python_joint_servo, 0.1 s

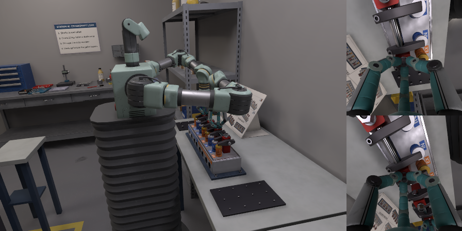R joints 83 23 -84 113 -134 118 106, 423 -53 176, 0 0 -100, -56 83 0, 11, tips 0 -13 146, 11 7 146, -13 6 146. L joints 105 39 -112 120 -112 87 -111, 423 171 176, 0 0 -100, -96 -28 0, 10, tips 0 12 146, 10 -9 146, -12 -6 147. Torso joints 462. Base. Camera 34 -1056 625, 15 93 -34, 98 -18 -6
right.servo_j([1.453, 0.397, -1.464, 1.971, -2.340, 2.052, 1.848])
right.gripper.move(0.011)
right.move_thumb(0.000, -0.013, 0.146)
right.move_index(0.011, 0.007, 0.146)
right.move_middle(-0.013, 0.006, 0.146)
left.servo_j([1.828, 0.679, -1.961, 2.092, -1.951, 1.518, -1.933])
left.gripper.move(0.010)
left.move_thumb(0.000, 0.012, 0.146)
left.move_index(0.010, -0.009, 0.146)
left.move_middle(-0.012, -0.006, 0.147)
torso.move(0.462)
base.move(0.000, 0.000, 0.000)

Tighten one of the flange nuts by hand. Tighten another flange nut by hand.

right.servo_j([1.455, 0.398, -1.461, 1.974, -2.340, 2.057, 1.859])
right.gripper.move(0.000)
right.move_thumb(0.000, -0.014, 0.146)
right.move_index(0.010, 0.007, 0.146)
right.move_middle(-0.012, 0.006, 0.146)
left.servo_j([1.831, 0.682, -1.960, 2.093, -1.949, 1.518, -1.941])
left.gripper.move(0.000)
left.move_thumb(0.000, 0.013, 0.146)
left.move_index(0.009, -0.009, 0.146)
left.move_middle(-0.012, -0.005, 0.147)
